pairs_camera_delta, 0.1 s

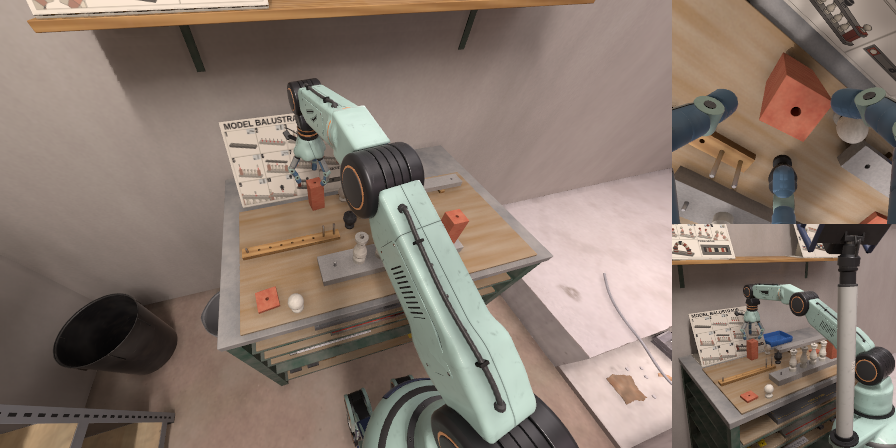R -79 -158 771, -2 60 80, 92 -31 26, 74, tips 0 -45 147, 39 22 147, -39 22 147. Base. Head -14 50. Camera 646, 0 -64 -77

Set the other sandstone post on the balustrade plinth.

position x=-5 y=+12 z=+21 rotation rx=-0.8 ry=+0.9 rz=+0.6 grip=+1 thumb thumb_x=+0 thumb_y=+0 thumb_z=+0 index index_x=+0 index_y=+0 index_z=+0 middle middle_x=+0 middle_y=+0 middle_z=+0 | base forward=+0 left=+0 turn_left=+0.0 | head pan=+0.0 tilt=+0.1
